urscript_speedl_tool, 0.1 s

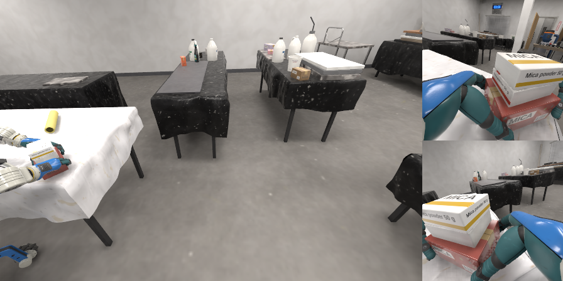R -768 552 599, -55 67 50, 68 1 74, 96, tips 14 -15 122, 21 108 123, 4 98 125. L -855 553 681, 53 67 -52, -71 0 -71, 96, tips 14 12 123, 21 -109 122, 4 -103 126. Base. Camera 1349, -3 58 81, 100 4 0

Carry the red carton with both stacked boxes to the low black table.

speedl(in_tool([0.053, -0.001, -0.048, 0.00, 0.00, 0.00]), a=5) # right
rq_move(22) # right
set_thumb([0.000, 0.000, 0.000]) # right
set_index([0.000, 0.000, 0.000]) # right
set_middle([0.000, 0.000, 0.000]) # right
speedl(in_tool([0.053, 0.003, -0.048, 0.00, 0.00, 0.00]), a=5) # left
rq_move(22) # left
set_thumb([0.000, 0.000, 0.000]) # left
set_index([0.000, 0.000, 0.000]) # left
set_middle([0.000, 0.000, 0.000]) # left
set_base([0.000, 0.000, 0.00])
